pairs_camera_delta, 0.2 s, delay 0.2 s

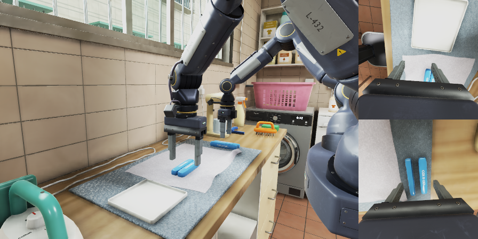R 222 66 1030, 0 99 17, 52 -14 84, 80. L 15 109 613, -1 98 17, -86 -9 51, 70. Base. Camera 305, 1 -99 -17

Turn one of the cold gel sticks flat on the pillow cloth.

R: position x=+0 y=+12 z=+3 rotation rx=-0.1 ry=+0.3 rz=+0.0 | L: position x=+0 y=+0 z=+0 | base forward=+0 left=+0 turn_left=+0.0
